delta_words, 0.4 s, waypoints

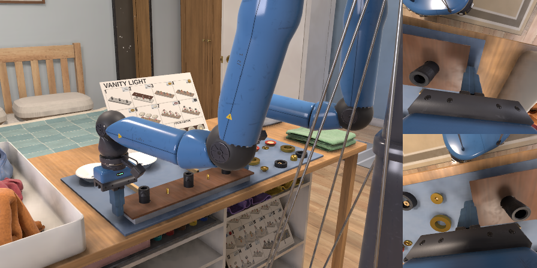R 141 483 1160, 1 100 0, -77 1 -64, 0. L -212 483 867, 0 100 -1, -77 -1 -64, 0. Base. Camera 1319, 0 31 95, 100 0 0

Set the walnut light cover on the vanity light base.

R right 1 down 1 away 1 tipaway 0 open 1 L left 1 down 2 near 1 tipaway 0 B500500500
